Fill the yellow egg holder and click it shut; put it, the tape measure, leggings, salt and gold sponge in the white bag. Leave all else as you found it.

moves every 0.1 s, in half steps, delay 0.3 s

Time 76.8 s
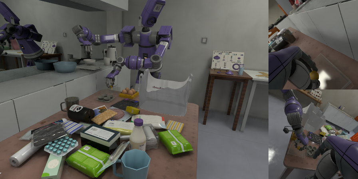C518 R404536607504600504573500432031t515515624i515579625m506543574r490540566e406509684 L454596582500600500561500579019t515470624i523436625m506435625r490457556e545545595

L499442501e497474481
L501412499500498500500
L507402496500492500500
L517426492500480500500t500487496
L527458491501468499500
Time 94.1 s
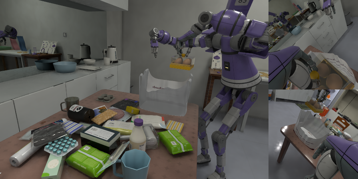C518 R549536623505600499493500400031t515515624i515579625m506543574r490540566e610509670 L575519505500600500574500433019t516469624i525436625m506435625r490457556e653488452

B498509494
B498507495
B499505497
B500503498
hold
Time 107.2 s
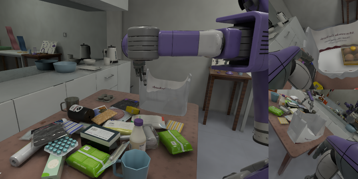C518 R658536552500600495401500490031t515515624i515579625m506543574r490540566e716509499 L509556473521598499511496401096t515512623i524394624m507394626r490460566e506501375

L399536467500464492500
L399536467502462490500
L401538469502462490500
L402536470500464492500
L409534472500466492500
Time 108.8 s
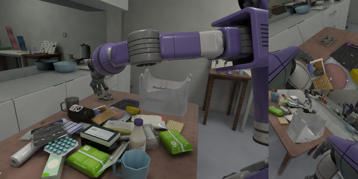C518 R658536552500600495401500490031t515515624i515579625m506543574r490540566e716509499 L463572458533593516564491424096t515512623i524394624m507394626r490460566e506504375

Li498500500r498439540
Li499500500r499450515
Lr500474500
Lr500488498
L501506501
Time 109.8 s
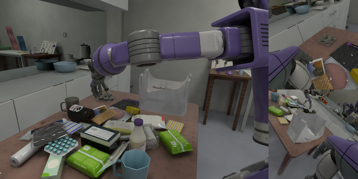C518 R658536552500600495401500490031t515515624i515579625m506543574r490540566e716509499 L464577459533593516564491424096t515512623i521394624m505393626r488393622e506506377

L510560505
L508546503
L506536503t500498501i500502501m499503500r500503500
L503520503t500496501m499502500
L500510503t500498501
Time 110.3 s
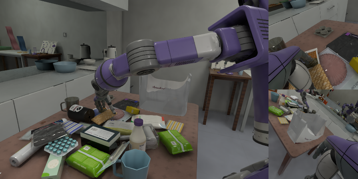C518 R658536552500600495401500490031t515515624i515579625m506543574r490540566e716509499 L466594460533593515563490423096t515512623i521394624m505393626r488393622e505512382

L498504504500500500500t500497501i500503501r500504500
L498504504t500494502i500505502m500502500r500506500
L497502503t500498500i500503500r500502500
L497502503t500496500i500502500m500504500r500504500
L498502504m499505500
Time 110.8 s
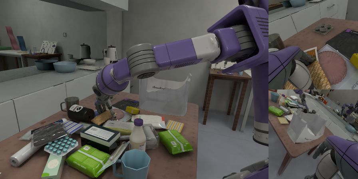C518 R658536552500600495401500490031t515515624i515579625m506543574r490540566e716509499 L467599461532593516563492423096t515508624i521397625m504396626r488398622e506515384

L498502504t500496500i500501499m499505500r500505500
L498502504t500496500i500503498m499505500r500504500
L497504503t500496500i500503498m500505500r500505500
L498504504t500496500i500494498m500505500
L498502504t499495500i500490499m500505500r500506500
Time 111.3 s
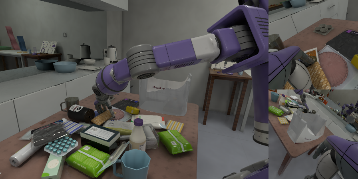C518 R658536552500600495401500490031t515515624i515579625m506543574r490540566e716509499 L466599462532593516563492423084t515503625i521405627m504402625r488404621e506516386

L498502504t499495500m500505500
Lt499495500m500506501r500506500
L499502501t500495500
L497502503t500495500m500505500
Lm500505500
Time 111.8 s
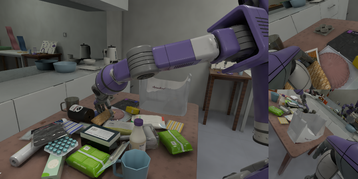C518 R658536552500600495401500490031t515515624i515579625m506543574r490540566e716509499 L465599464532593516563492423080t515498624i521397625m504408625r488409621e506517387

Lt499499500i500501500m499500500r500497500
Lt499494500i500505501m500501500r500497500
Lt500489500i500507502m500503500
Lt500485500i500508502m500505500
Li500507501m500506500r500501500
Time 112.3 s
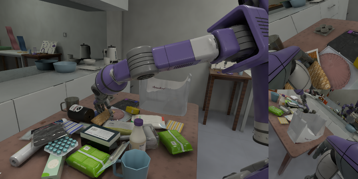C518 R658536552500600495401500490031t515515624i515579625m506543574r490540566e716509499 L465599464532593516563492423077t516495624i521397625m504410625r488412621e506517388

L501490499t499490499i500506500m500506500r500503500
L501470499t499492499i500505500m500507500r500504500
L503442500499504501500t499492499i500505500m500507500r500504500
L506414503499510501500t500492499i500505500m500507500r500505500e495454477
L508398503499512501500t500496499i500503499r500505500
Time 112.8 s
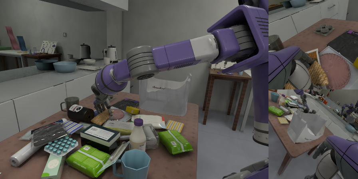C518 R658536552500600495401500490031t515515624i515579625m506543574r490540566e716509499 L465597464532593516563491423058t516483624i521407627m504413625r488411621e505515386

L510390502499514501500t500499500i500501499r500505500
L515392502498516504500m500504499r500504500
L522396507498518504500t499500500r500504500
L539402513498520504500t499500500m500503500
L560416518497524506500i500499500
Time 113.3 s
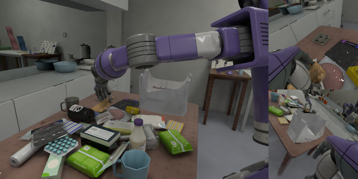C518 R658536552500600495401500490031t515515624i515579625m506543574r490540566e716509499 L467574464532594512556492417049t516480624i521412626m504419626r488418621e505505379

L581436520498528507500t499500500
L592460524498528507500
L602476525498530507500
L605492526498528507500t500499500
L605498528500528506500i500499500
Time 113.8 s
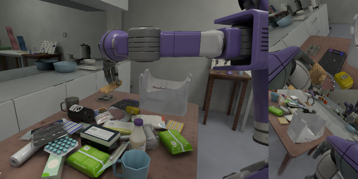C518 R658536552500600495401500490031t515515624i515579625m506543574r490540566e716509499 L479554467528596505541493409052t515482624i521411626m504421626r488420621e506501375

L606500530500528506500
L603500533498528507500e491494535
L602500540500530508500e491496544
L597498552501530507500t500499500
L588500560500528506500
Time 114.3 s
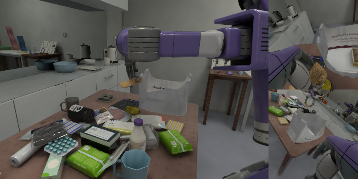C518 R658536552500600495401500490031t515515624i515579625m506543574r490540566e716509499 L506551474521598498516494402053t515484624i521411626m504421626r488420621e505501377

L581500570501530507500
L572500581504530507500
L566500589504528507500
L557500592504528507500e518498608
L554500594504528507500
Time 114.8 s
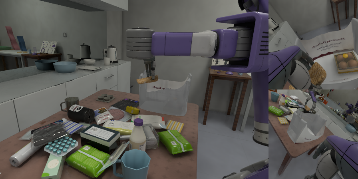C518 R658536552500600495401500490031t515515624i515579625m506543574r490540566e716509499 L529550488513599493490494401054t516485625i521410626m504421626r488420621e503502395

L551498594504526507500
L541500574503520506500
L522500539
L504500507501502501500
hold
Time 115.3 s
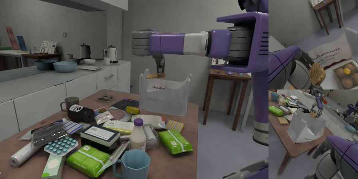C518 R658536552500600495401500490031t515515624i515579625m506543574r490540566e716509499 L544550512505600493466495406054t516485625i521410626m504421626r488420621e508502423

hold
hold
L498542504496498501500
L497584508491496502500
L495606510491496502500e515536522
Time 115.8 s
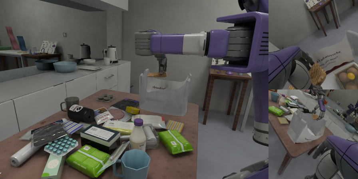C518 R658536552500600495401500490031t515515624i515579625m506543574r490540566e716509499 L547550517503600493461495408054t516485625i521410626m504421626r488420621e511503429

L495606510493496504500
L495600507493496504500
L498598504493498504500
L498594504
L500590503499498501500e518538513
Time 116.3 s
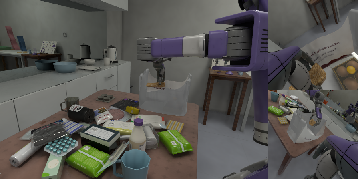C518 R658536552500600495401500490031t515515624i515579625m506543574r490540566e716509499 L546572519501599487464488407054t516485625i521410626m504421626r488420621e515512434

L500584503e519534512
L500576500
L500562500
L500548500m500501500
L500524500t499503501i500498500m500496500r500496501
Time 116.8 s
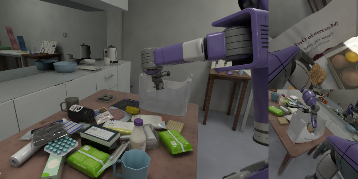C518 R658536552500600495401500490031t515515624i515579625m506543574r490540566e716509499 L546594520500599483466484407054t516485625i521410626m504421626r488420621e519521437

Lt499513501i500494500m500488500r500487501
Lt499518500i500492500m500483500r500484500
Lt500515498m500486499r500486499
Lt500510499m500491499r500493499
Lt500503499m500497499
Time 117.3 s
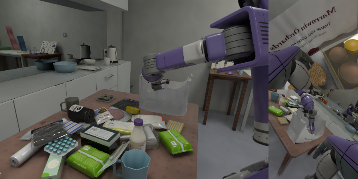C518 R658536552500600495401500490031t515515624i515579625m506543574r490540566e716509499 L546604520500599484466485407071t515495626i521406626m504411626r488411623e522526438

Lt500499500m500501500
hold
Lt502499500
Lt500500499
L500494500
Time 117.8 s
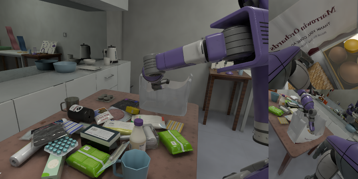C518 R658536552500600495401500490031t515515624i515579625m506543574r490540566e716509499 L546604520500599484466485407089t515505625i521402626m504401625r487401621e522526438

L500470500t499500500
L499440499500498500500
L492410494500492500500
L489396485500486500500e466442475
L487390482500482500500e466436472
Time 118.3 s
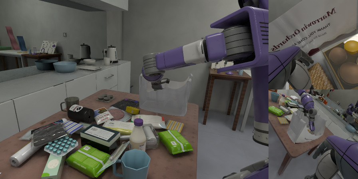C518 R658536552500600495401500490031t515515624i515579625m506543574r490540566e716509499 L546602519500599484466485407088t515505624i521402626m504401625r487401621e521525438

L484386480499480499500e470440470
L481392474499476499500e472446463
L476398468499472499500t500503500i500497500m500497500r500497500
L469420458499466499500t500508499i500492498m500492500r500492500
L464440452499462499500r500494500
